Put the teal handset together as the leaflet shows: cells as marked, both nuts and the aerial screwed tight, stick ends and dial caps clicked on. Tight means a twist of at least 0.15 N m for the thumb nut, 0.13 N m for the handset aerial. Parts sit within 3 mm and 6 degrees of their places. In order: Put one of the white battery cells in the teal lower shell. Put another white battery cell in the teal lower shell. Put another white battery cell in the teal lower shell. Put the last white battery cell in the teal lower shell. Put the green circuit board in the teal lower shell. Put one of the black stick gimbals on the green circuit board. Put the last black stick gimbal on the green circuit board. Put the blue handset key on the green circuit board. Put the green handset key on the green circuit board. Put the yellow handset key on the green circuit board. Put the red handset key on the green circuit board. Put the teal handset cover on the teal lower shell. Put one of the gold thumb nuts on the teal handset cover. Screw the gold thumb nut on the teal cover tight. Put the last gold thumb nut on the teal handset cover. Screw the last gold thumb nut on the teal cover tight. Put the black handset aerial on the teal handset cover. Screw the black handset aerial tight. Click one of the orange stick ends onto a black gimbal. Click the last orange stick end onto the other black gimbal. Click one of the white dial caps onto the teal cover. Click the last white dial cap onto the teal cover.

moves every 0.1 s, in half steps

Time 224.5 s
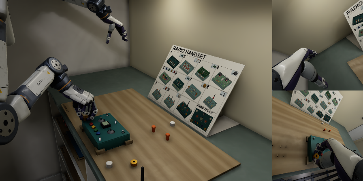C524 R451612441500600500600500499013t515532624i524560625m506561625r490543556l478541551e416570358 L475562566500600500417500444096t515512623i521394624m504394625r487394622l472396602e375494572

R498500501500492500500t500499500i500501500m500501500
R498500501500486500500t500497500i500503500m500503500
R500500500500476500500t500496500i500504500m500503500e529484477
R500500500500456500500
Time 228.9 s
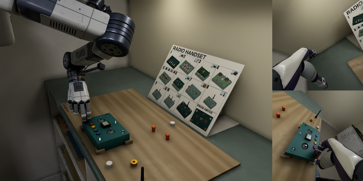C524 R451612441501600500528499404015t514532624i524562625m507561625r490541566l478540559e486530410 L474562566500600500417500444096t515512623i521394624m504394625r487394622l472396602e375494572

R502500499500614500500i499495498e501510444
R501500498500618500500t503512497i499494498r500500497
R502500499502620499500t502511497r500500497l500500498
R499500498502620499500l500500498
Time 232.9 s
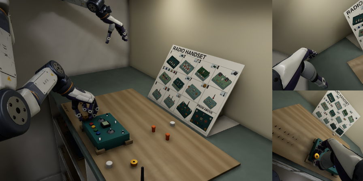C524 R451612442501600499585500552022t514528625i524565625m506564625r490543556l478541551e431559347 L474562566500600500417500444096t515512623i521394624m504394625r487394622l472396602e375494572

R501500498501380502500m500501500r500499502l500499502e627376450
R500500500501378502500i500501500r500499504l500499503
R502500499502390501500i500501500r501497505l501497504
R502498499503402503500r500499506l501499505
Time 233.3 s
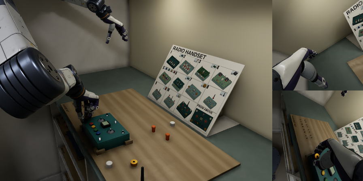C524 R451613441500600499533501594022t514528625i523565625m506565625r490541560l478540554e452538341 L475562566500600500417500444096t515512623i521394624m504394625r487394622l472396602e375494572

R502498499502410501500m501500500
R504498499501414502500r500501503l500500503
R504500499501418502500r500500502
R504500501501420502500r500500502l500500502
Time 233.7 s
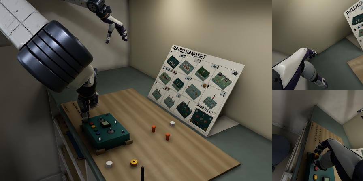C524 R451612441500600499471501596022t514528625i523565625m507565625r490541565l478539558e465528345 L474562566500600500417500444096t515512623i521394624m504394625r487394622l472396602e375494572

R502500501500418500500
R499498502501414502500e538502547
R499498502501406502500
R499498502501394502500
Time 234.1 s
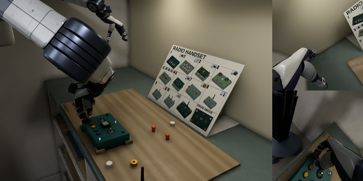C524 R451612441500600500424501565022t514528625i523565625m507565625r490541566l478539560e472527354 L474562566500600500417500444096t515512623i521394624m504394625r487394622l472396602e375494572

R499500502501384502500
R501500502501378502500
R501500502498378501500e538524604
R500500500498376499500
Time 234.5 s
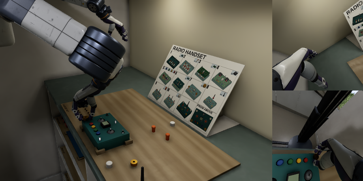C524 R451612441500600501400500492022t514528625i523565625m507565625r490541566l478539560e479533370 L475562566500600500417500444096t515512623i521394624m504394625r487394622l472396602e375494572

R500500500498376499500
R500500500498376499500e524506606
R500500500499378498500e523494602
R500500500499376498500
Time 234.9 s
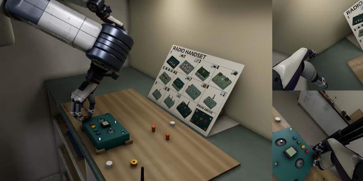C524 R451612441499600501436500423023t515528625i523565625m507565625r490541566l478539560e484534389 L475562566500600500417500444096t515512623i521394624m504394625r487394622l472396602e375494572

R500500500499376498500
R501500502498376499500e509486585
R501500502499376498500e512468588
R502500501499376498500
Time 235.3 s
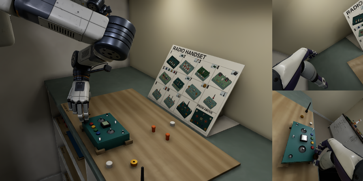C524 R451612441499600500502500400023t515528625i523565625m507565625r490541566l478539560e486531405 L474562566500600500417500444096t515512623i521394624m504394625r487394622l472396602e375494572

R500500500500388500500
R500500500500410500500
R500500500499440498500
R500500500499468498500
